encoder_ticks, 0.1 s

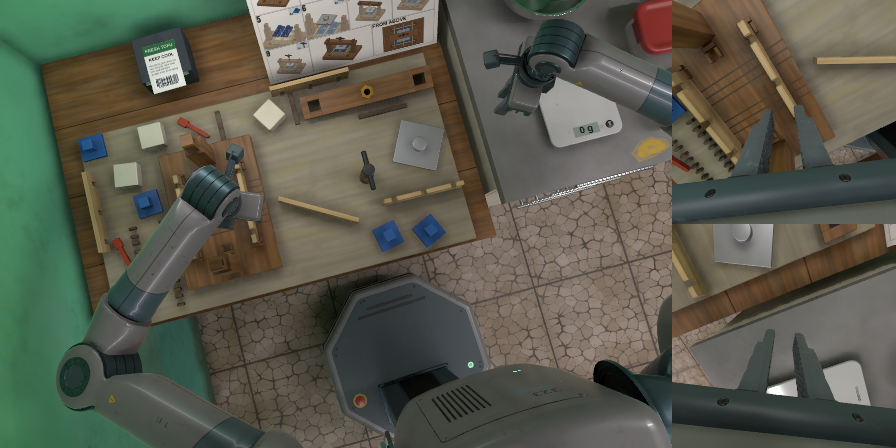R joints 62 47 -65 103 -108 98 -7, 594 -291 165, 0 -1 -100, 84 -54 0, 24. L joints 54 52 -61 113 70 -98 29, 537 305 148, 0 1 -100, -43 -90 -1, 27. Torso joints 876. Base. Camera 358 155 1199, 9 -3 -100, -30 -95 0
2748,2578,1307,3219,815,3158,1972,24,2665,2636,1351,3335,2839,934,2381,27,876,0,0,2048

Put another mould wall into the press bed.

2748,2578,1307,3220,815,3158,1972,24,2681,2557,1314,3362,2824,913,2346,27,876,0,0,2048
